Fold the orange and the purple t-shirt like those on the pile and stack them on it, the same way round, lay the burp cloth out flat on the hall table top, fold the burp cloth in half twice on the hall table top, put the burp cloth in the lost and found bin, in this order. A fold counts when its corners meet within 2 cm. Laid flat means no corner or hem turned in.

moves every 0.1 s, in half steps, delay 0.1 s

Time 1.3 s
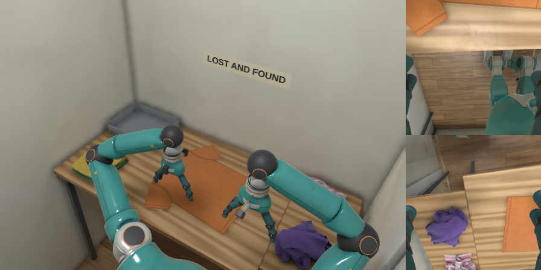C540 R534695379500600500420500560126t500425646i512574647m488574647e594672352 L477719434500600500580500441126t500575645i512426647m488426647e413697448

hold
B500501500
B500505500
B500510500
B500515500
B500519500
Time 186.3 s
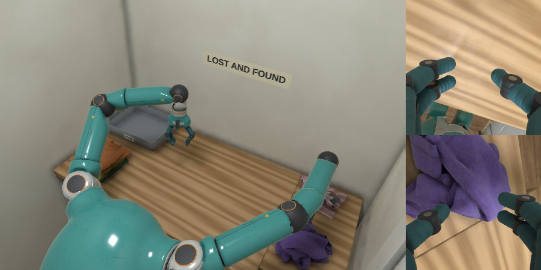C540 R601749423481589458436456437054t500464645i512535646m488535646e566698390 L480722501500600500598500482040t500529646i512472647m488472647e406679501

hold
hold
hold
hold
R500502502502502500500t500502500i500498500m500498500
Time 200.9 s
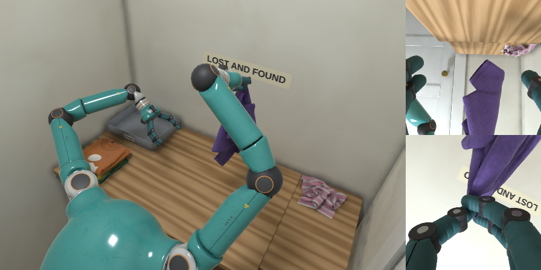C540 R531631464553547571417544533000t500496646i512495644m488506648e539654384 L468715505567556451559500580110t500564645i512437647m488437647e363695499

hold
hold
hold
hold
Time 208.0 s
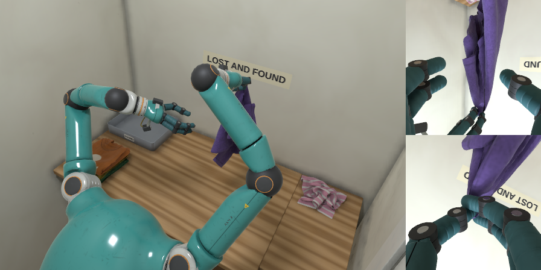C540 R531631464553547571417544533000t500496646i512495644m488506648e539654384 L491659453591537517482499598058t500538645i512462646m488462647e390667493

L542494469502474484500t500498500i500502500m500502500e580468482
L547500474504476484500t500491499i500508499m500508499e586474477
L552504482505478487500t500500501i500502500m500502500e590484478
L554504490505478487500t500495500i500504500m500504500e590494478
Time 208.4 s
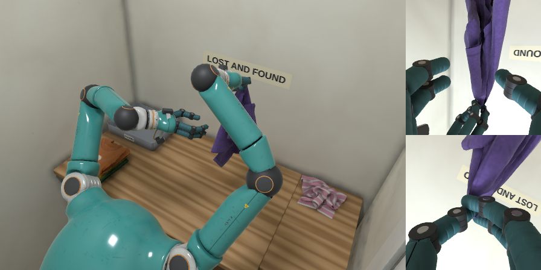C540 R531631464553547571417544533000t500496646i512495644m488506648e539654384 L501658448590526534465500594045t500531645i512468646m488468646e409662489

L551506500505480489500t500502500i500500501m500500501e590512487
L545508503504484491500t500501500i500501500m500501500e586526494
L534508504504490493500e566526497
L522506503501492494500e544520498
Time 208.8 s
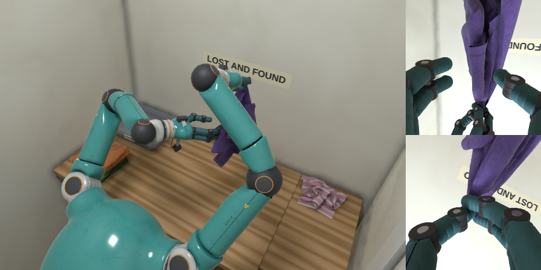C540 R531631464553547571417544533000t500496646i512495644m488506648e539654384 L510659448587519545454500589046t500532645i512469646m488469646e426666487

L510504502e521510497
hold
hold
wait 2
L495504503500502502500
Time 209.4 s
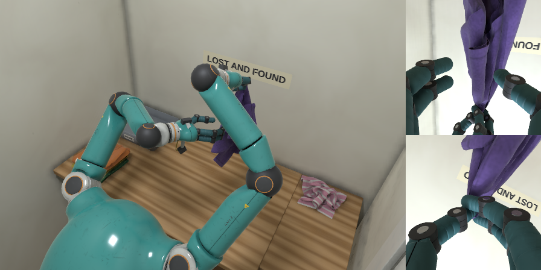C540 R531631464553547571417544533000t500496646i512495644m488506648e539654384 L512660449586518547452500588046t500532645i512469646m488469646e429667486

L488508507500506502500t500499500
L478512513499510504500
L473516518499512506500
L468520523498514508500t500496500i500503500m500503500
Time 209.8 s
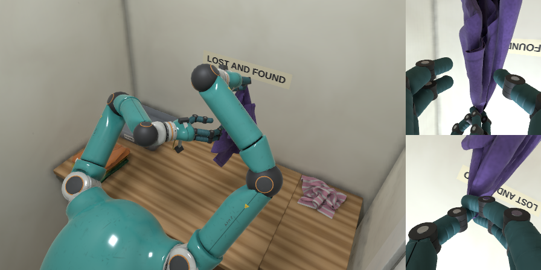C540 R531631464553547571417544533000t500496646i512495644m488506648e539654384 L508662451588520542457500590045t500531645i512469646m488469646e424670492

L463526524498518508500t500499500i500502500m500502500
L466532523496520509500t500495499i500504500m500504500
L470538522496520509500t500499500i500499500m500499500
L479544520496522509500t500501500i500501500m500501500e445548534
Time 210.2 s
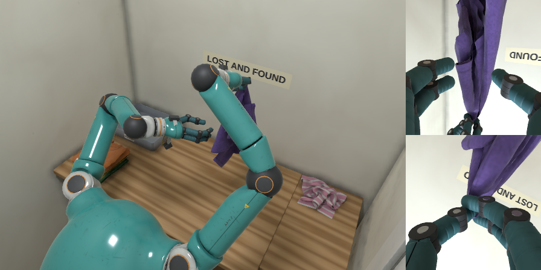C540 R531631464553547571417544533000t500496646i512495644m488506648e539654384 L501668455592526529470500595039t500528645i512472646m488472646e412680501

L483548519497524512500e445550530
L489548518497524512500t500501500e450552527
L495548519498524510500
L501548521500524508500
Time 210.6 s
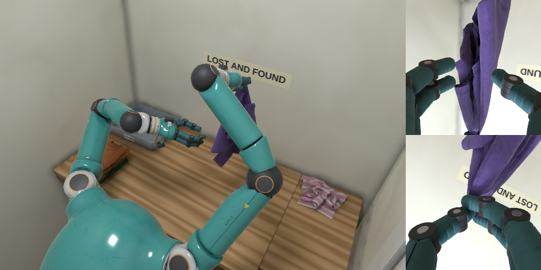C540 R531631464553547571417544533000t500496646i512495644m488506648e539654384 L498679459593534512487500599040t500529645i512472646m488472646e401691507

L506546520500522508500
L510540519499520506500
L512532517499516506500
L509524513499510504500
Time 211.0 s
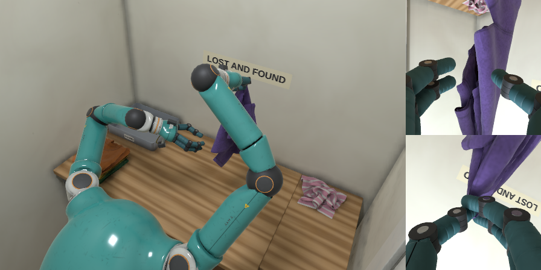C540 R531631464553547571417544533000t500496646i512495644m488506648e539654384 L499688463592538499501500600040t500529645i512472646m488472646e397699509

L506518508500508502500
L503510505501504502500
hold
hold
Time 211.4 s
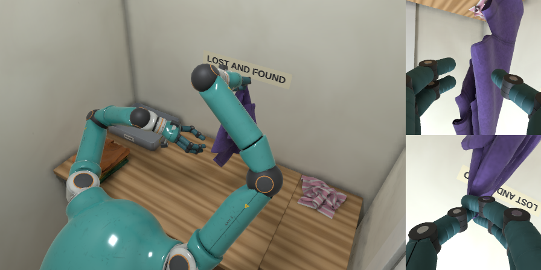C540 R531631464553547571417544533000t500496646i512495644m488506648e539654384 L501692465591541493508500600040t500529645i512472646m488472646e396703510

L504502499
L509504498
L515506497
L519508496
